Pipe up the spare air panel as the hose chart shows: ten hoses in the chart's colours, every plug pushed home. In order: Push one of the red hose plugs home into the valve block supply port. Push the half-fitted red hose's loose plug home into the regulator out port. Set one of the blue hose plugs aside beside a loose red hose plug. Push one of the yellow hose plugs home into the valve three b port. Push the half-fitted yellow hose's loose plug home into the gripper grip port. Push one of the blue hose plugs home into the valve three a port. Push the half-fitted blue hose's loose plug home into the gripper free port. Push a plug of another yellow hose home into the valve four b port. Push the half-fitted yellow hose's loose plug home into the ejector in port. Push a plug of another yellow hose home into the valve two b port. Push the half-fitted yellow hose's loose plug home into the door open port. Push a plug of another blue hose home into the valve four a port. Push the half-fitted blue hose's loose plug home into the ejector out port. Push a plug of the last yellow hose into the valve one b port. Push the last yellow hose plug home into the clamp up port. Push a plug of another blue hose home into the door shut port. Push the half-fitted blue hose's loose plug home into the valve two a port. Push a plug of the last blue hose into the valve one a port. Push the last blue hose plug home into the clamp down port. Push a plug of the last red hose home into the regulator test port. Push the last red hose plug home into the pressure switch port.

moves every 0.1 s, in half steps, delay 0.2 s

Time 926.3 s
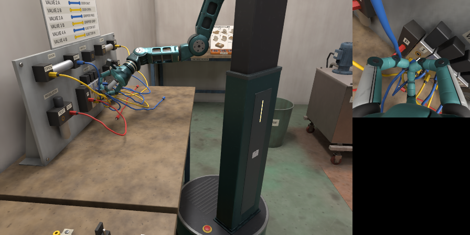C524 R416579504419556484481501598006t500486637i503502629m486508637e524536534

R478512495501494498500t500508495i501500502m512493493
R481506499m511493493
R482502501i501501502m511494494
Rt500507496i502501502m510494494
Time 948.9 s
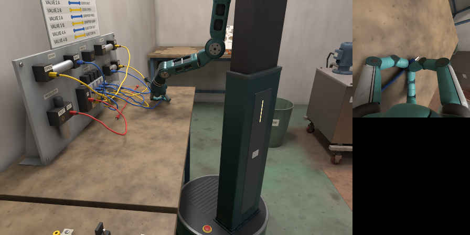C524 R481616581520575563594467510008t500484636i504502630m487508636e545539535

Ri499499500
hold
hold
hold
R501498503
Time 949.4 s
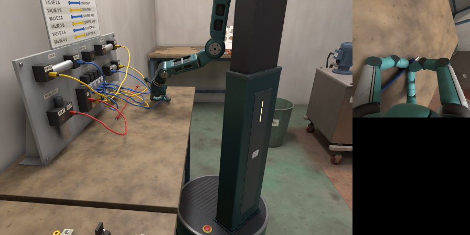C524 R481616581520575563594467510007t500485636i504502630m487508636e545539535

R501490503
R499478502t500506496i501500501m507495496
R500470500t500504497i503501502m505496497
R501472498
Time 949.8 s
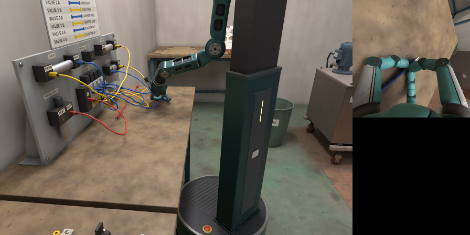C524 R481616581520575563594467510007t500485636i503502629m487508636e545539535

R501478498i502501501m505496496
R500486500t500502498i504502503m503498498
Rt500502499
hold
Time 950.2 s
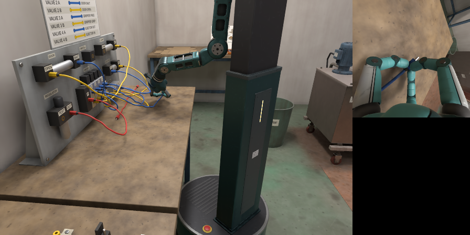C524 R481610581519575563594467510008t500485636i506503631m487508636e548540535

Rt500504499i500500501m504497498
hold
hold
hold
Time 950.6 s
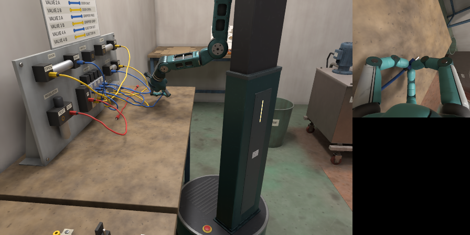C524 R481609581520575563594467510011t500485636i509505633m487508636e548540535

R498492499500498500500
R498482499500496500500
R500468496501488498500
R500460489502480496500
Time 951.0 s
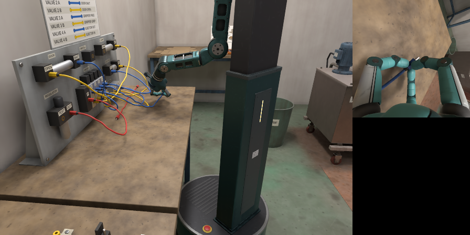C524 R481609581519575563594467511010t500485637i508505633m486508637e548540535

R497454486503474497500
R496452483503468499500
R492452482503466499500t500504497i499499499m506496496
R488454482503466497500m506496496
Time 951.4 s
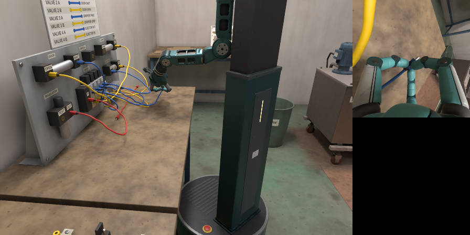C524 R480600579511574566591465523010t500485637i508505633m486508637e554539534

R482454482503466499500t500505497i498499499m507495496
R477452482503466499500i499500500m506496496
R470450479502466501500i500500501
R464452478500466500500t500505496m507495495
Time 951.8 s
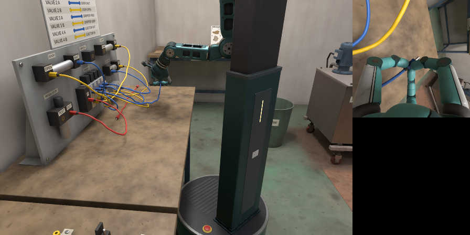C524 R477590575494572569582464545010t500485637i507504633m486508637e560539533

R459452479500466500500t500506496i499499500m508495495
R455452479499466502500t500507495i498499499m508494494
R454454476498466504500i497499498m509494493
R451454477500464504500m510494492
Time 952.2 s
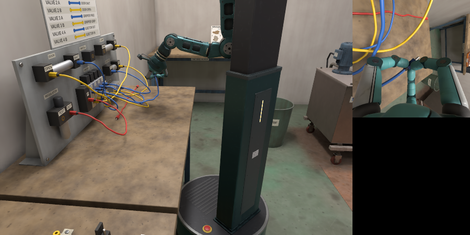C524 R469579570476572565567464564009t500485637i507504633m486508637e559539533

R451454477501464503500t500506496i500500501m508494494
R451456477501466503500t500507495m508494493
R451460477500466504500m508494493
R451460477502464505500m508494493
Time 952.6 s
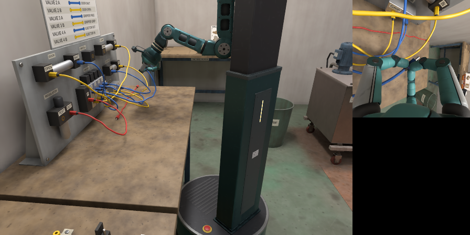C524 R458569564458571557548465580007t500485637i505503631m486508637e553539534

R451460477502464505500t500505496i502502502m507495494
R452462480503466503500t500506496m507494494
R451466482503466503500i502501502m508494493
R449466483503466503500m508494493
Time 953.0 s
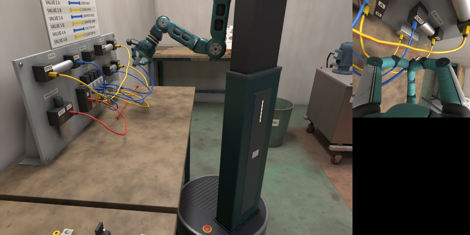C524 R447560559441568544527465590008t500485637i505503632m486508637e545539536

R450464486502466505500t500507495i499499500m509493492
R450466486502466505500m509493492
R451470488502468505500i500500501m508493493
R452472491502472505500t500505496i502501502m507494494
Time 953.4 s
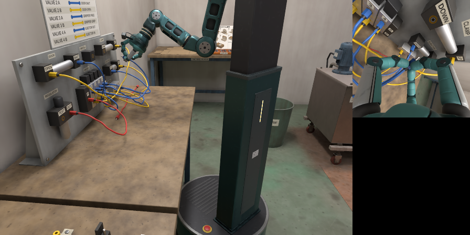C524 R435552554430565529504463593009t500485637i506504632m486508637e533538539

R457482493501478503500i502501503m507494494
R462492497501486503500m507494494
R471500501501492503500t500506496i501501502m507494494
R480502500i500500501m507494493
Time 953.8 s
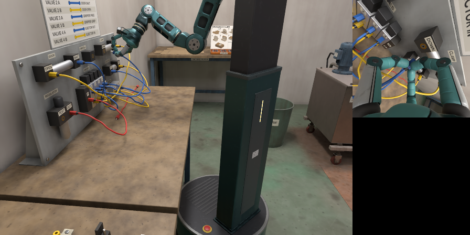C524 R425546551423562514486461591009t500485637i507504633m486508637e522535543

R491502501m507494494
Rm507494494
Rm507494494
Rm507494494
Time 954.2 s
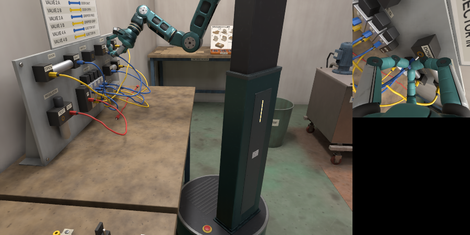C524 R420546552422561512483461590009t500485637i507504634m486508637e519533544

Rm507494494
Rt500505496m507494494
Rm507494494
Ri501501501m507494494
Ri500501501m507494494
Rm507494494
Rm507494493
Rt500506496m507494493
Rm507493493
Ri499500500m508493493
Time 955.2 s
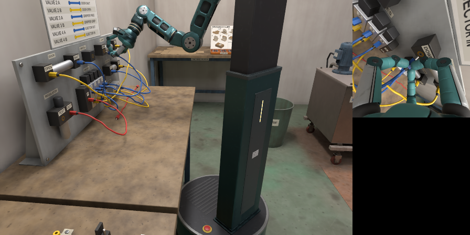C524 R420546552422561512483461590009t500485637i507504633m487508637e519534544

Rm508493493
R501498498501500498500m508493493
R502494496500502496500m508493493
R500490494499502493500m508493493
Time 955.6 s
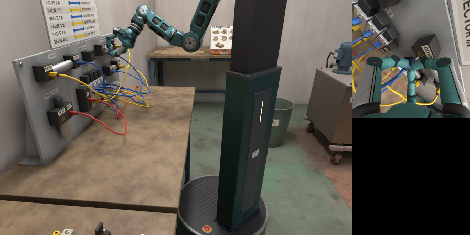C524 R420546552422561512483461590009t500485637i507504633m486508637e519534544

R497492497m508493493
R492496499m508493493
R491500501m508493493
Rm508493493
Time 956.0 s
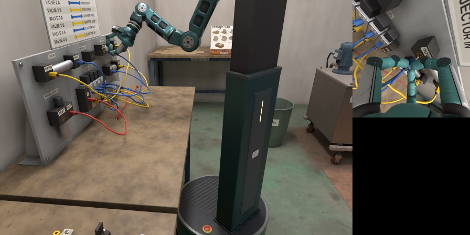C524 R420545551424564512482462591009t500485637i507504633m486508637e517533544

R497500501m508493493
Ri500500501m508493493
Rm508493493
Rm508493493
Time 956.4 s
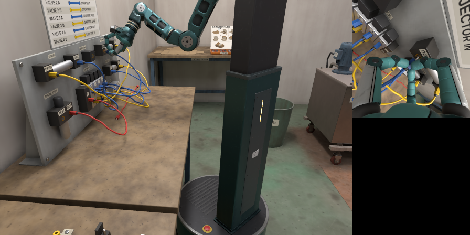C524 R419545551424564512482462591010t500485637i507504633m486508637e515532544

Rm508493493
Rm508493493
Rm508493493
Rm508493493
Rm508493493
R499504502m508493493
Rm508493493
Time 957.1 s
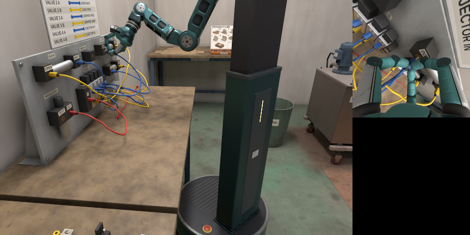C524 R419545551424564512482462591010t500485637i507504633m486508637e515532544

R499504502m508493493
Rm508493493
Rm508493493
Rm508493493
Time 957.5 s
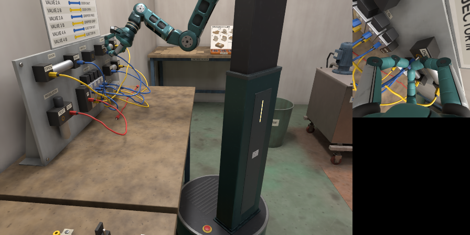C524 R418546551424564512482462591010t500485637i507504633m486508637e516532544

Rm508493493
Rm508493493
Rm508493493
Rm508493493
Rm508493493
R499500502i501501502m508493493
Rm508493493
R497500501m508493493
Rm508493493
Rm508492493
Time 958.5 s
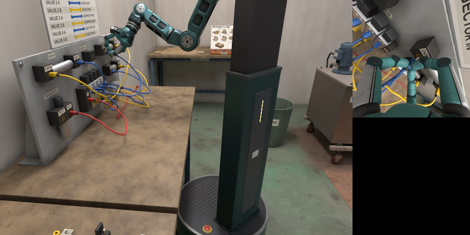C524 R419546551424564512482462591010t500485637i507504633m486508637e516532544

Rt500507495i500500501m509492492
Ri501501502m508492493
Ri500501501m509492492
Ri501501502m508492492
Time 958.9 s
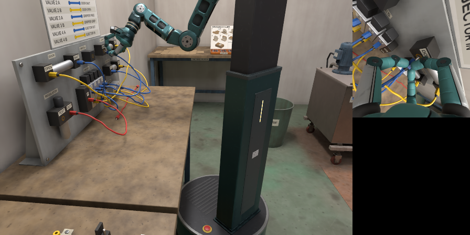C524 R418546551424564512482462591010t500485637i507504633m486508637e515532544

Rm509492492
R499502502m508492492
Rm508492492
R497504503m508492492
Rm508492492
Rm508492492
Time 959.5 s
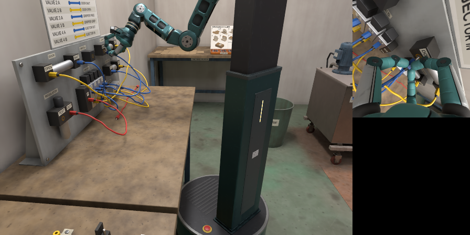C524 R418546551424564512482462591010t500485637i507504633m486508637e515532544

Ri500500502m510491491
Rt500508494i499500501m510491490
Rt500509493i498499500m511490489
Rm511490489
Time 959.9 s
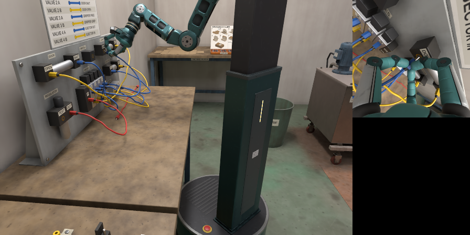C524 R418546552424564512482462591010t500485637i507504633m486508637e515532544

Ri498499501m511490489
Rm511490489
Rt500507495i502501503m508492492
Ri501501503m509491491
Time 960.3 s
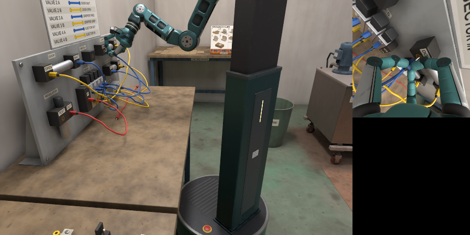C524 R418546552424564512482462591009t500485637i507504632m486508637e515532544

R496500500t500509494i500500502m510490490
Rt500509493i499500501m511490489
Ri499500502m511490489
R497496501t500508494i500501503m510491490
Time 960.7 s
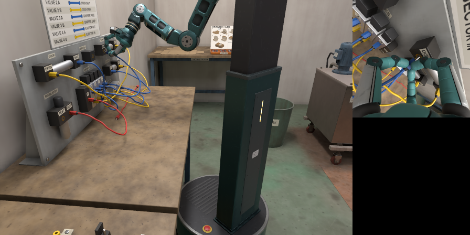C524 R418546552424564512482462591010t500485637i507504632m486508637e515532544

R497492501501500503500t500507495i502502504m509491491
R496488500500500504500t500508494i501501503m510491490
R495486502500500506500t500509493i500500502m511490489
R495484502500500506500i499500501m511490490
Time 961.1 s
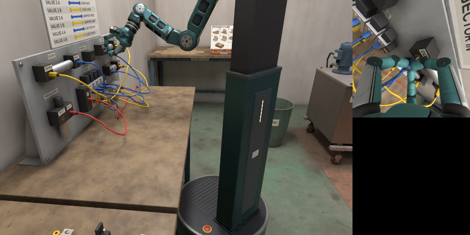C524 R418545552424564513482461591009t500485637i507504633m486508637e515532544

R495486502502500505500m510490490
R496492500502500505500i498499499m510490491
R494498500500500506500t500509494i495497495m510491492
R496500500500500504500i497498496m510491491
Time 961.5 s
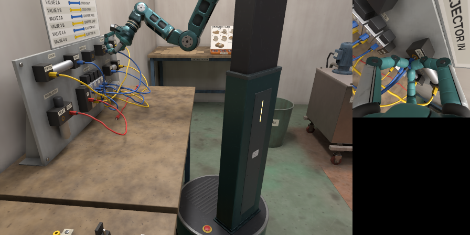C524 R418543552422561513484460590010t500484637i507504635m487508636e516532544

R495498502m510491492
Ri499500499m509490491
Rt500509493i500500501m509490491
Ri501500501m510490491
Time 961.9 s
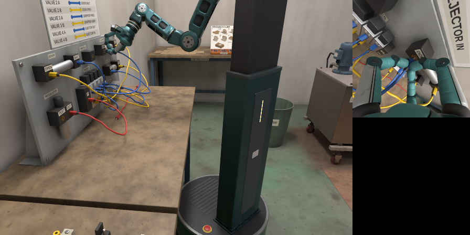C524 R418543552421560513485460590008t500484637i505503632m487508636e517533544

Rm510490491
Rt500510493m510490491
Ri501500501m510490491
Rm509490491
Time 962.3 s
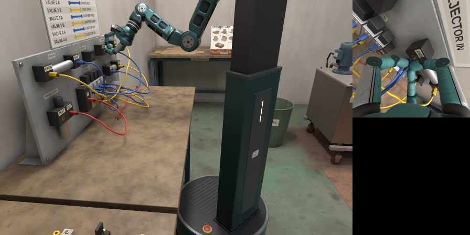C524 R418543552421560513485460590008t500484637i505503632m487508636e517533544

R494496500i501500501m510490491
R491496501i501500501m510490491
Rm510490491
R488496502m509490491
R487498501i496498496m509491492
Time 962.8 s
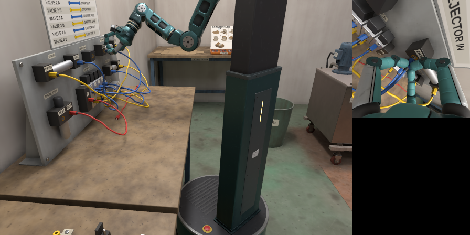C524 R418543552421560513485460590009t500484637i506503633m487508636e516533544

R486498503m509491492
R488498502i499500499m509490492
R488496502i501501502m509490492
Rm509490492
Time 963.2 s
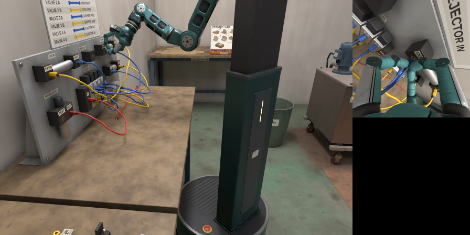C524 R417543552421560513484460590008t500485637i504502631m486508636e516532544

Rm509490492
Rm509490492
Rm509490492
Rm509490492
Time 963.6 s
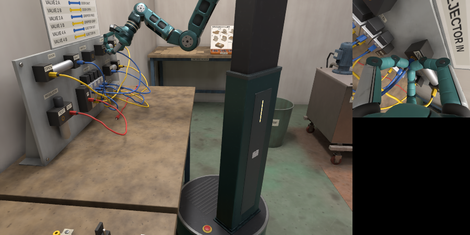C524 R416543552421560513484460590009t500485637i506503633m486508636e515532544

Rm509490492
Rm509490492
Ri499499499m509490492
Rm509490492
Rm509490492
R490498502m509490492
Rm509490493
Rm509490493
Rm509490493
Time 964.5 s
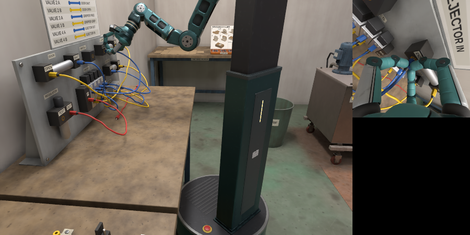C524 R416543552421560513484460590009t500485637i506503632m486508636e515532544

R488498504m509490493
Rt500510493m509490493
Rm509490492
Rm509490492
Rm509490492
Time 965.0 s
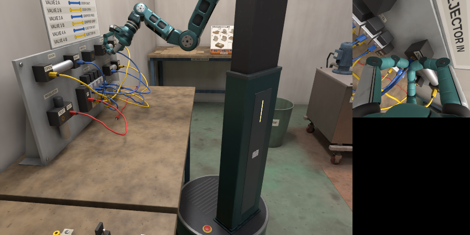C524 R416543552421560513484460590009t500485637i506503632m486508636e515532544

Rm509490492
Rm509490492
Ri500499500m509490492
Rm509490492
Rm509490492
Rm509490492
Rm509490492
Rm509490492
Rm509490493
Rm509490493
R488496504m509490493
Rm509490493
R486496503m509490493
Rm509490492
Rm509490493
Rm509490493
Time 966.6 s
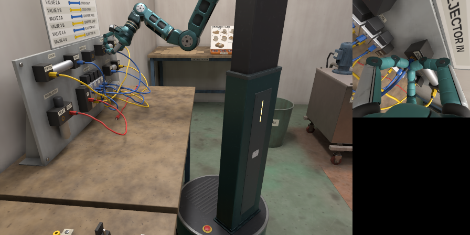C524 R416543552421560513484460590009t500485636i506503632m486508636e515532544

Rm509490493
Rm509490493
Rm509490493
Rm509490493
Rm509490493
Rm509490493
Rm509490493
R488498502t500507495m506493495
R493498501t500502499m502498499
R496498500t500499500i501500500m499500500
Rt500498500i502501500m499501500
R497500501499500502500t500498500m498501500
Rt500497500i503502500m498501500
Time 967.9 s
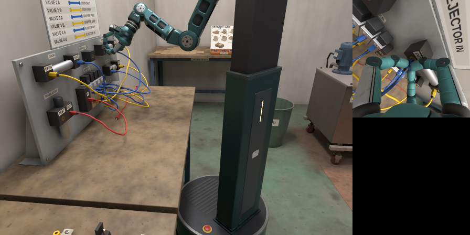C524 R416543552421559513485460590009t500484637i505503632m486508636e515532544

R504502500t500498500m498501500
Rm499500500
R501500498t500501500i505503502
Ri506503503
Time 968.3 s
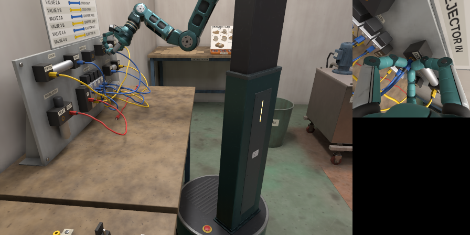C524 R416543552420559513485460590015t500481637i508505632m484509636e516532544

Ri505503503
Ri503502503
Ri502501502
R502500501i502501502
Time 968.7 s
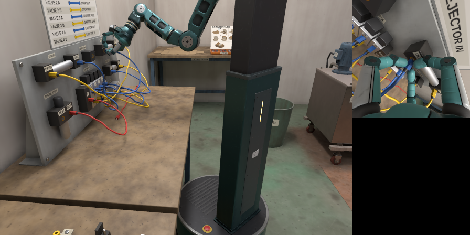C524 R416543552420559513485460590019t500482637i513508635m484509636e516532544

R506500500501500503500i502501501
R510502498501498507500
R514504497504496512500
R518504499504494517500
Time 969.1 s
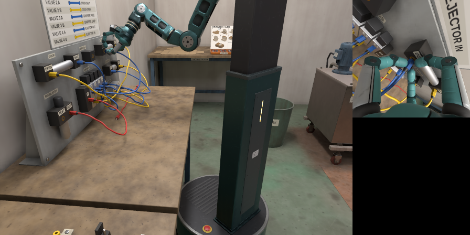C524 R416543552420558513485459590020t500482637i515509637m484509636e517533544

R516504498502496516500
R511506500501498509500
R504506500500498504500
hold
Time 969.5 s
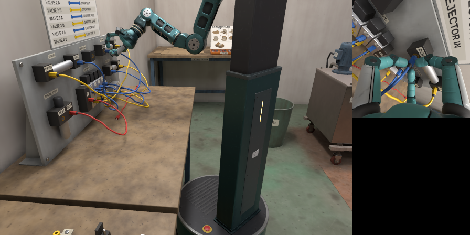C524 R420544551414549511487456589020t500482637i516509637m484509636e524535542

hold
hold
hold
Rt500503500i497498500m502499500
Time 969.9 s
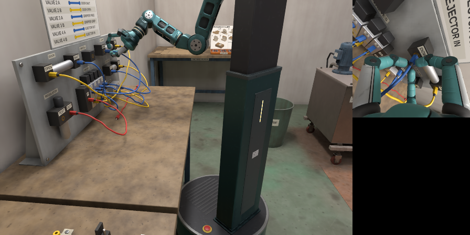C524 R420544551412547511487456589020t500482637i516509637m484509636e526536542

Rt500505500i495497500m504498500
R500500500
Rt500500499i499499499m501500499
Rt500504497i494497496m506497496
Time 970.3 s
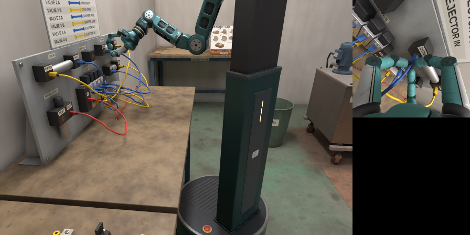C524 R420544551412547511487456589016t500484637i514508637m485509636e526536542

Rt500501500i499500500m502499500
Rt500502499i496498498m503498499
Rt500502499i497498498m503498499
Rt500503498i495497497m504498497
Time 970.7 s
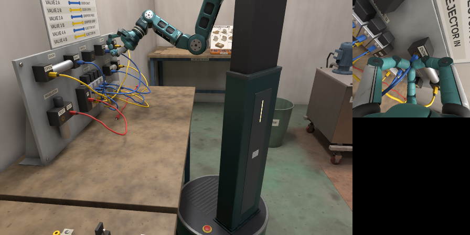C524 R420544551412547511487456589007t500488635i509505635m489506635e526536542

Rt500504498m505497497
R497498501t500502499i498499500m503498499
R496498500t500499501i502501502m499500501
R491498501
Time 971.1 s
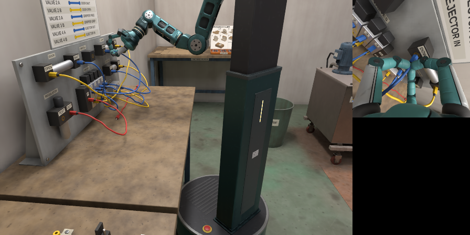C524 R420544551412547511487456589005t500489635i507504634m490506635e526536542

R484498502
R479498504
R475500503i502501503
R470498505t500502500i501500502m502499500
